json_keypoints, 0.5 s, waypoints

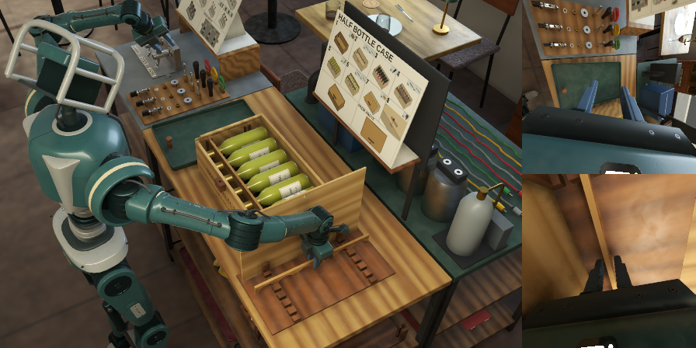R 497 -464 42, 1 4 -100, -13 -99 -4, 20. L 488 354 390, 52 11 -84, 80 -41 44, 40. Base. Camera -240 -1199 1483, 41 56 -72, 81 -59 0
{"right": {"points": [496.3, -468.0, 162.0, 499.7, -443.9, 42.8, 494.3, -483.4, 41.4]}, "left": {"points": [425.5, 340.9, 491.8, 512.5, 342.0, 403.8, 464.3, 367.0, 377.2]}, "base": [0.0, 0.0, 0.000]}

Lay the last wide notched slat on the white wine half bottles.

{"right": {"points": [496.1, -468.6, 165.1, 498.2, -454.4, 45.6, 495.5, -474.2, 44.8]}, "base": [0.1, 0.1, 0.000]}
